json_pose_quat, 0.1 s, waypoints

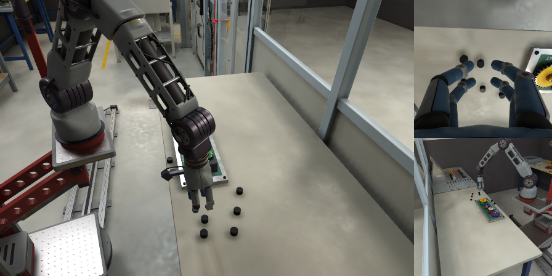R 550 -489 938, 4 0 -100, 16 99 0, 30, tips 19 -23 146, 18 23 147, -18 23 146, -18 -22 146. Base. Camera 358 -970 1548, 33 73 -60, 91 -41 0
{"arm": {"position": [0.550, -0.489, 0.938], "rotation": [0.021, 0.081, 0.997, 0.000], "gripper": 0.030, "thumb": [0.019, -0.023, 0.146], "index": [0.018, 0.023, 0.147], "middle": [-0.018, 0.023, 0.146], "ring": [-0.018, -0.022, 0.146]}, "base": [0.000, 0.000, 0.000]}

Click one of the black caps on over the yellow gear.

{"arm": {"position": [0.522, -0.529, 0.921], "rotation": [0.019, 0.079, 0.997, -0.002], "thumb": [0.018, -0.023, 0.146], "index": [0.018, 0.024, 0.146], "middle": [-0.018, 0.022, 0.147], "ring": [-0.018, -0.022, 0.147]}}
